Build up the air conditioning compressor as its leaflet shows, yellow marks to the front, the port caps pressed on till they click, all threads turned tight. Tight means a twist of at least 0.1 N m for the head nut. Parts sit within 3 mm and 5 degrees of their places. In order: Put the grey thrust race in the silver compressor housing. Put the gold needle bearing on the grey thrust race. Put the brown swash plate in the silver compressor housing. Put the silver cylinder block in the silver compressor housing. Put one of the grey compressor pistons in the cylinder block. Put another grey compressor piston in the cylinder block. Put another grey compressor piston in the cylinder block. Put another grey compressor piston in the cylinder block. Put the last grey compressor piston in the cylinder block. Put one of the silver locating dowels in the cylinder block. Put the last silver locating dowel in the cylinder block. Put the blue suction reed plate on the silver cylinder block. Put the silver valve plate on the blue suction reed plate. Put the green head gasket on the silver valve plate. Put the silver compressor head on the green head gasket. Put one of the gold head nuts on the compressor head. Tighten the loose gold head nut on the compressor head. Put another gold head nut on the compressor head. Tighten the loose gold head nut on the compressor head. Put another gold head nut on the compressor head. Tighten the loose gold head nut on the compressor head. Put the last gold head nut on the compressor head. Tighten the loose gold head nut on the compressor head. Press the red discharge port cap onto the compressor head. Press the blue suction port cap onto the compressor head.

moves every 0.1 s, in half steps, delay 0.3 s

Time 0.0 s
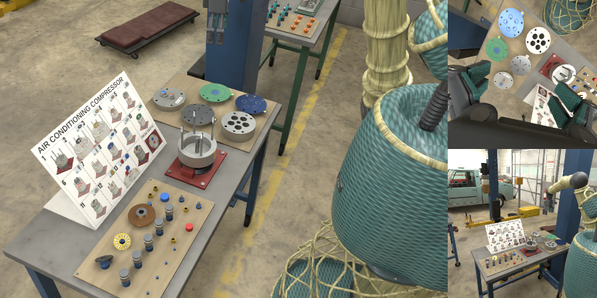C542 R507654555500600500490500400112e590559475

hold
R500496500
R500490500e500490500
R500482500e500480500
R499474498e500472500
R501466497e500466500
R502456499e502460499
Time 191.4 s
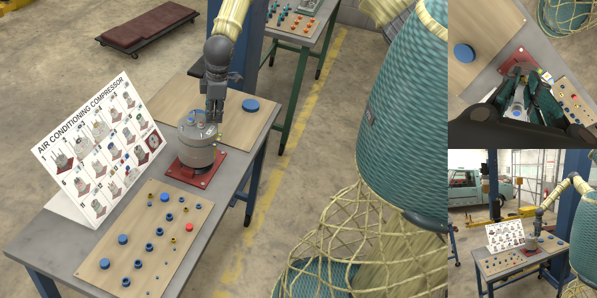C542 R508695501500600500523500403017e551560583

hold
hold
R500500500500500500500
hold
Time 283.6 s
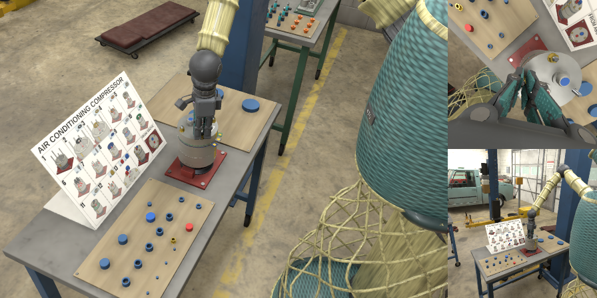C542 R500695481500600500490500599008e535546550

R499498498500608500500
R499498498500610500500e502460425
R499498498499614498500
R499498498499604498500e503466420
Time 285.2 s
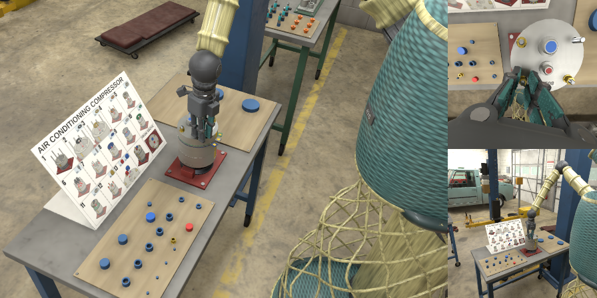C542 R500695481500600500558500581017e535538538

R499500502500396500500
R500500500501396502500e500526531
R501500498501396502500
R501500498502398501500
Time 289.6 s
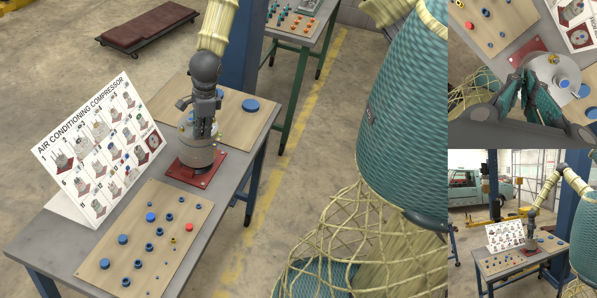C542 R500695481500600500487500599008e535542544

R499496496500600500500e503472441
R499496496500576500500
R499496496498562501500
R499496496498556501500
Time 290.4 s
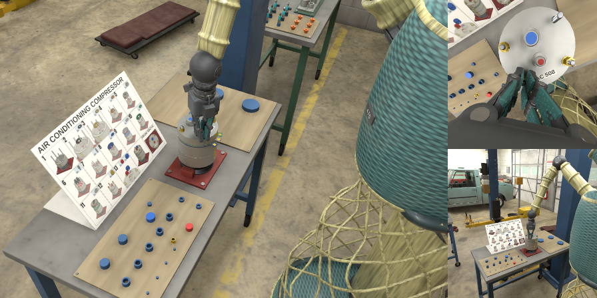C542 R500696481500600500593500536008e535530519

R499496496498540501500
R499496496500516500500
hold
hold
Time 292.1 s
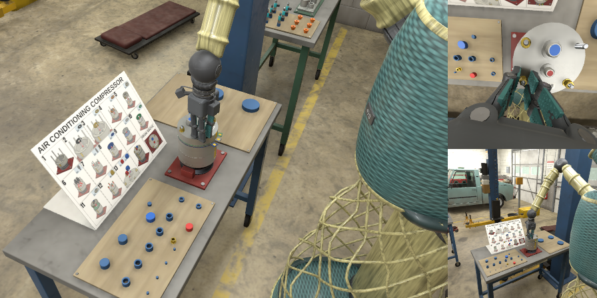C542 R500695481500600500550500586018e535534531

hold
R501500498500498500500
hold
R499500498500500500500
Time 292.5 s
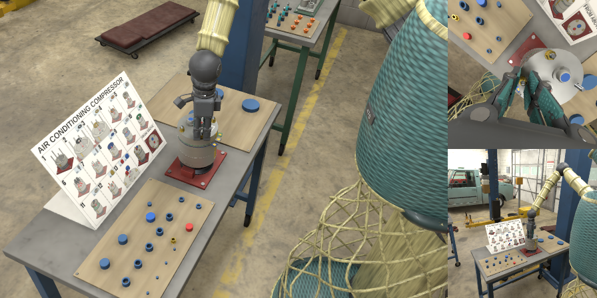C542 R500695481500600500491500600018e535542544

hold
R501500502500512500482
R502498501500536500500
R501498498500552500500
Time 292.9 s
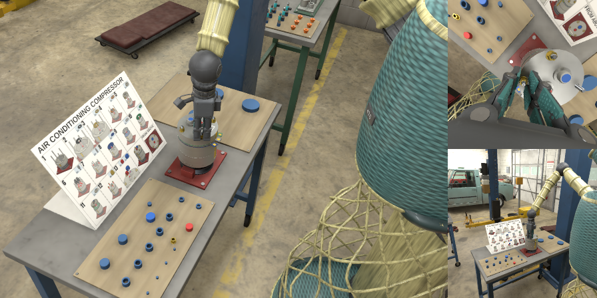C542 R500695480500600500491500600018e535542544

R501498498500558500500e501478465
R501498498498560501500
R501498498498560499500
R501498498499552498500
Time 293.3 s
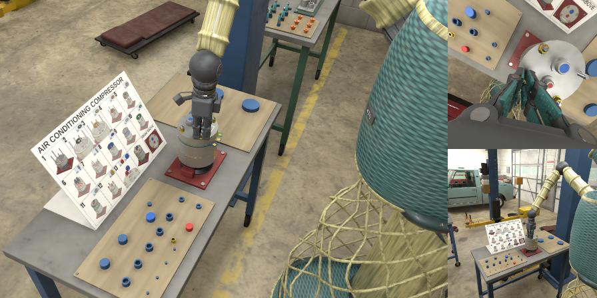C542 R500695481500600500520500598007e535540541

R500500500500492500500
hold
hold
hold
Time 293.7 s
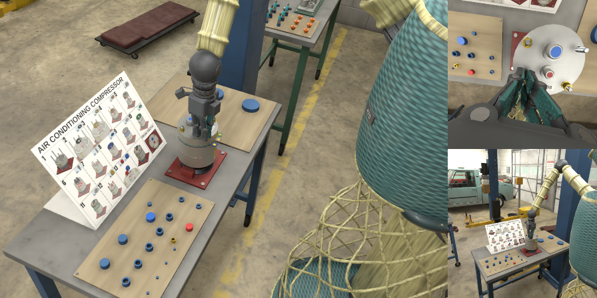C542 R500695481500600500553500585006e535536534

hold
R501500498500514500500
R499500498500528500500
R499500498502534499500
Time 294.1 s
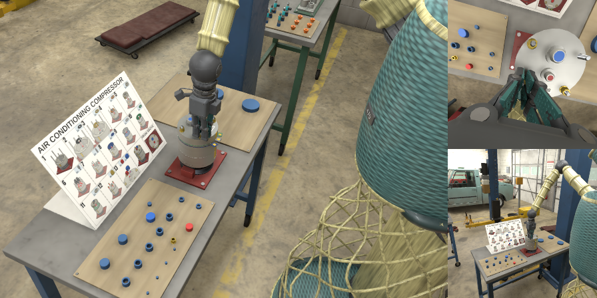C542 R500695481500600499544501590006e535537537

R499500498502534499500
R499500498500522500500
hold
hold
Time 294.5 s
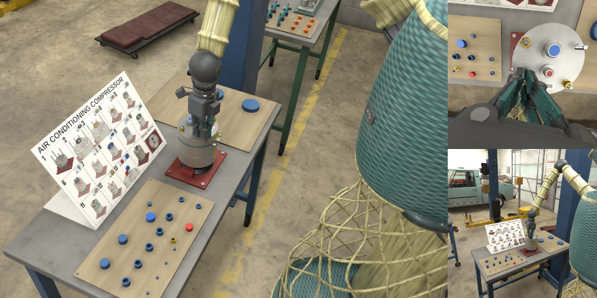C542 R500695481500600500560500580006e535535533

R500500500500502500512
hold
hold
hold
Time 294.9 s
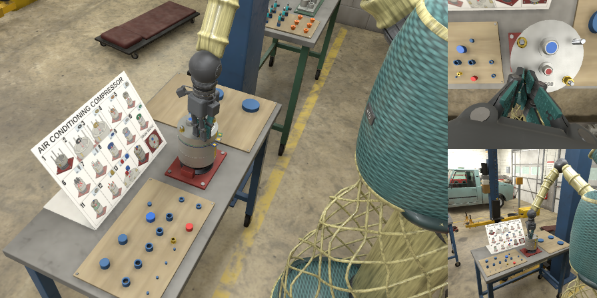C542 R500695481500600500565500576006e535535531

hold
hold
R501498498
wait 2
R502500499
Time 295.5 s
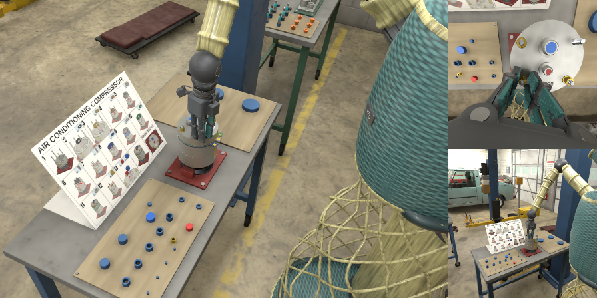C542 R500695481500600500565500576018e535535531

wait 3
R500484500
R499464498
R500438492500488500500
R497420482500472500500
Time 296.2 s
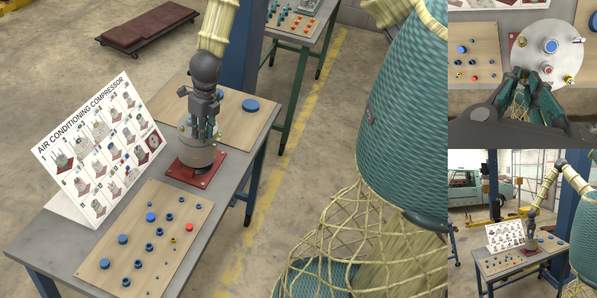C542 R500695481500600500565500576018e535534531

R490428463500454500500e525486531
R485454446500436500500
R480482435502422499500
R479504431502414499500
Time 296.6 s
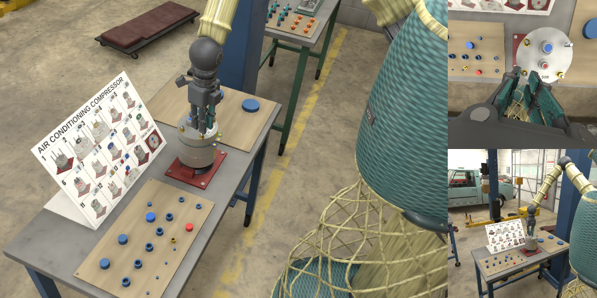C542 R500681478500600500553500585018e543529539

R482518434500412500500
R483526438498412501500
R484530440498412501500
R486534442501412502500
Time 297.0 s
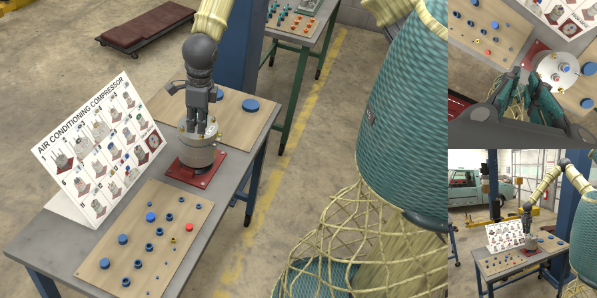C542 R496677466500600501504499600018e538535539

R485538444501412502500e459552470
R485540444500414500500
R488542447500412500500
R486544450499412502500
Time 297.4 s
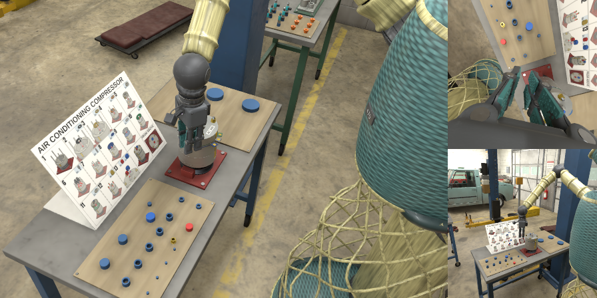C542 R492685451500600501433499575018e526550534

R484546450499412502500
R487548452500412500500
R487550452501412502500
R487550454499412502500
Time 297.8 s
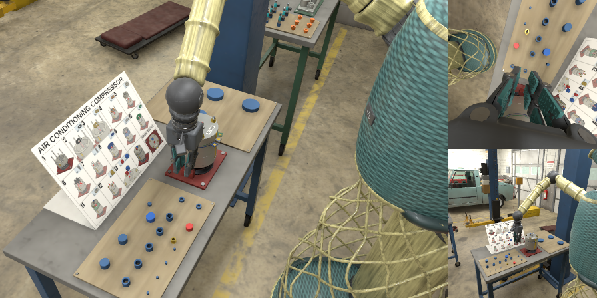C542 R489693441500600501403500525018e519561530

R490550455501412502500
R489552459501412502500
R489554459500412500500
R490556461500412500500e484552463
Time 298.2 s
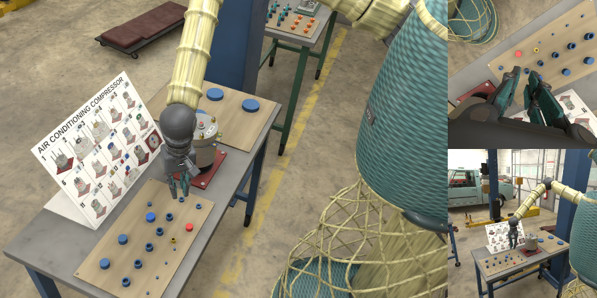C542 R486704430500600500409500459018e512575523

R492558463499412502500e486550462
R491554465499416502500e488554470
R493548473501426502500
R495540481501440502500
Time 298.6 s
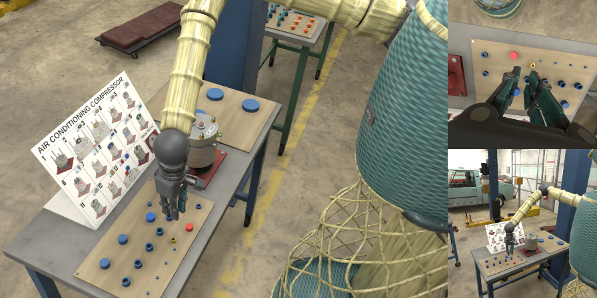C542 R483717420500600501463501407018e507591513

R498528486498458501500
R497516490498474501500
R499508496501488502500
hold
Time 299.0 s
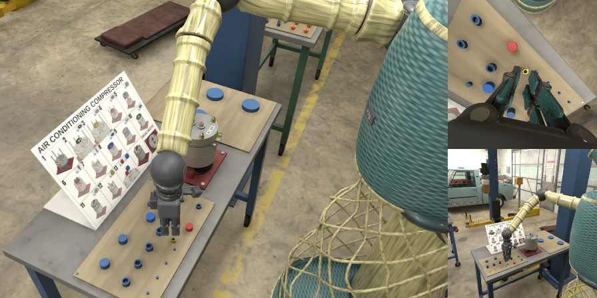C542 R481727415500600501510501401018e506598509

hold
hold
hold
R501500502
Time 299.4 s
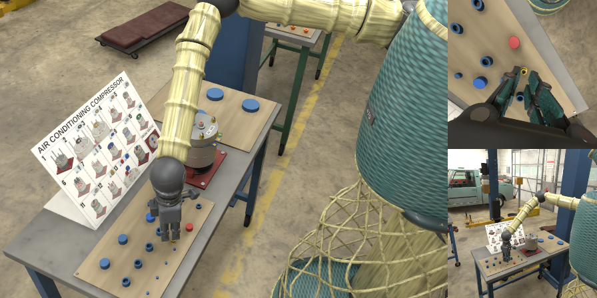C542 R481729414500600500522501403018e505601508

R499500502
hold
hold
hold
R504508501
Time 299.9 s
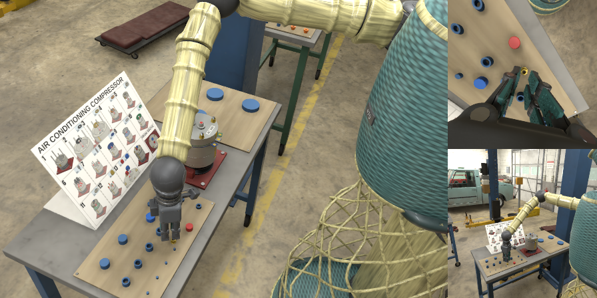C542 R481729414500600500522501402018e505601508

R509518502
R513530501
R513538501
R508532500
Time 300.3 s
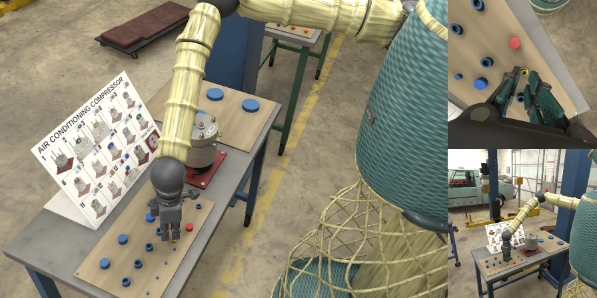C542 R481731415500600500522500402018e505601508

R504520499
R500508500
hold
hold
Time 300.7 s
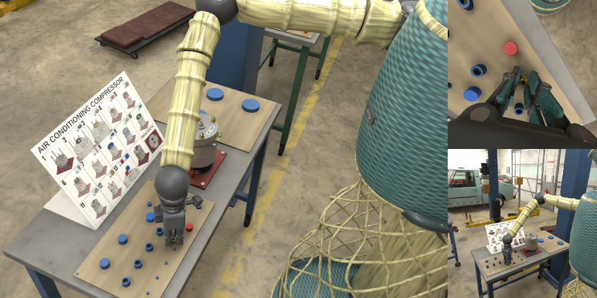C542 R483737415500600500522501402018e505605507

hold
R502500499500500500482
hold
hold
hold
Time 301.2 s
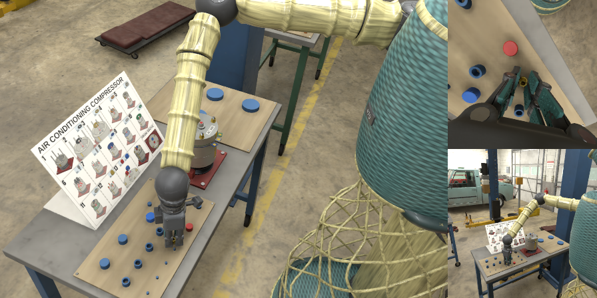C542 R483738415500600500522500402015e505606506

hold
hold
R500484500
R501466504
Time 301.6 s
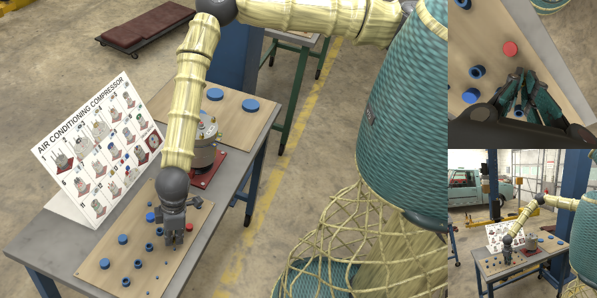C542 R484738415500600500522500402008e505606506

R503444526500498500500
R507428550499496498500
R507420573499494498500
R510420591500490500500
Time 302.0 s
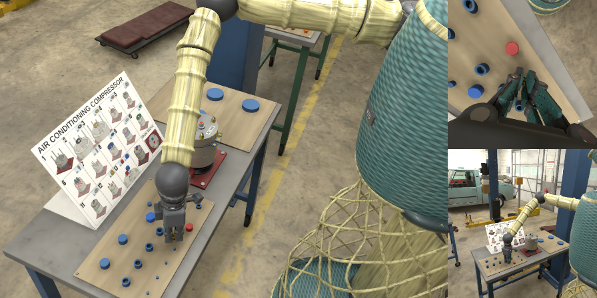C542 R484733416499600500522500403008e505603507

R510424599502488499500
R511428603501486498500
R509434603501486498500
R508436608501488498500
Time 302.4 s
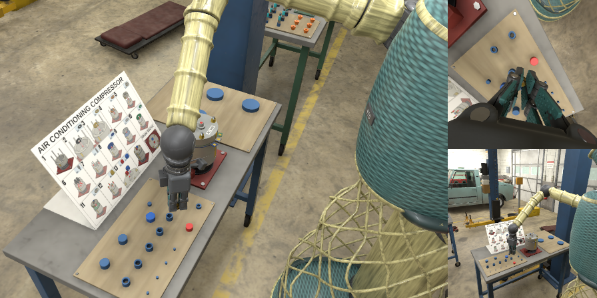C542 R485716433499600499528500404008e509590524

R508440612501488498500
R508444612502486499500
R506448612502486499500
R504452615502486499500
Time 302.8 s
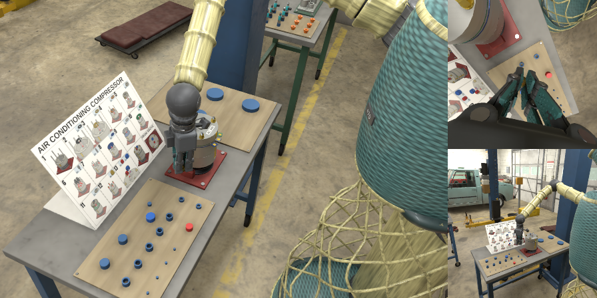C542 R487701456500600499538500407008e519578547

R501460618502488499500
R497468617502488499500
R492484602502488499500
R489496582502490499500
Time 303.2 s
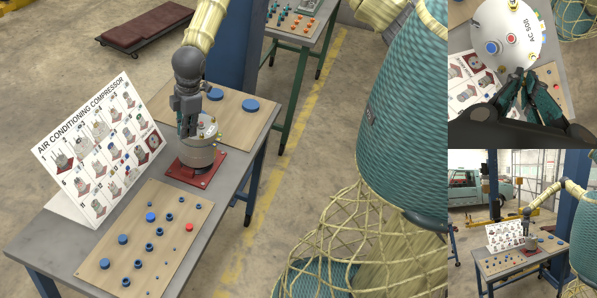C542 R489690480499600499547500412008e534572570

R488504555502494499500
R492508531
R497506513502498499500
hold
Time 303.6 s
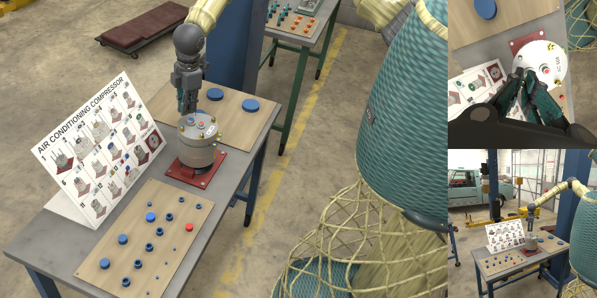C542 R486687502500600499554499416008e549573587

R500500500
hold
R502500499
R509500504
R519500509
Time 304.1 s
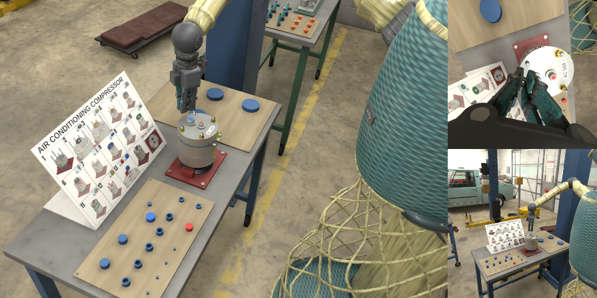C542 R486688504500600500555500416008e550573588

R529502515
R532504518
R522508513
R509514504
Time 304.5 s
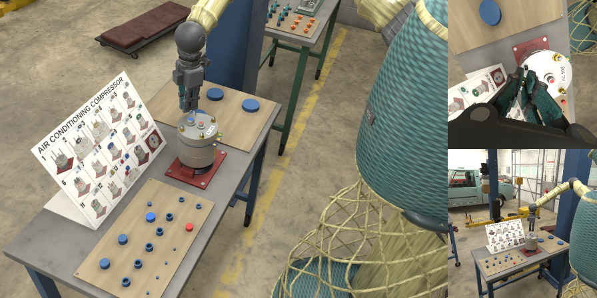C542 R489688505500600500555500416008e552573589

R502516499
R499518498
R501518498
R502518499
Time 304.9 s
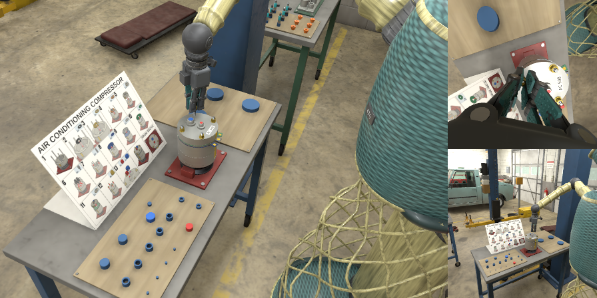C542 R493691508500600500555500416008e555574593

R500510500
hold
hold
R500498500500544500500
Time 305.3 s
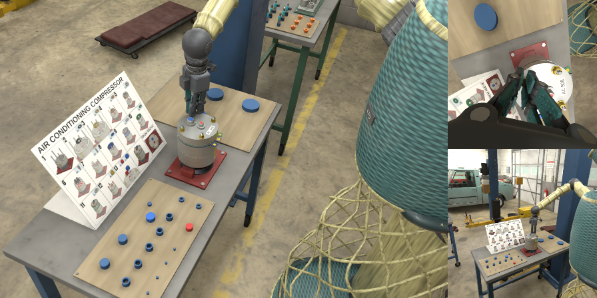C542 R493694507500600499555500416008e553576592

R500498500500588500500
R501498502500602500500
R501498502499602498500e499498498
R501498502499602498500
